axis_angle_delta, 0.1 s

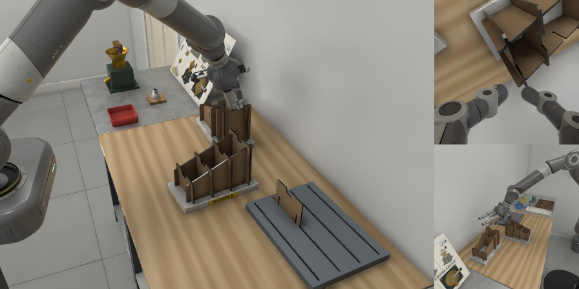R 675 418 195, 39 24 -89, 23 91 34, 17, tips 0 -10 175, 30 126 155, 0 30 178, -30 126 156. Camera 415 -767 825, 13 83 -55, 99 -16 -1

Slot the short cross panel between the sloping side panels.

position: 1.1 -4.9 0.0; rotation: 0.12 0.09 -0.99 7.5; gripper: 1.8; thumb: 0.0 0.0 0.0; index: 0.0 0.0 0.0; middle: 0.0 0.0 0.0; ring: 0.0 -0.1 0.1
